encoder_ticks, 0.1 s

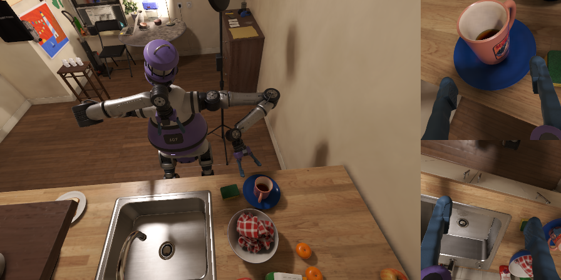R joints 126 5 -81 94 -53 98 -85, 305 47 335, 0 0 -100, 0 100 0, 100. L joints 77 90 -90 141 30 -79 -89, 417 431 103, 66 38 -65, 50 -87 -1, 100. Torso joints 263. Camera 925 241 1004, -63 -1 -78, 6 100 -6
3484,2104,1128,3118,1448,3161,1077,100,2923,3068,1029,3657,2387,1144,1032,100,263

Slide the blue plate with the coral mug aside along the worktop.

3484,2104,1128,3118,1448,3161,1078,100,2926,3087,1040,3656,2509,1167,983,100,263
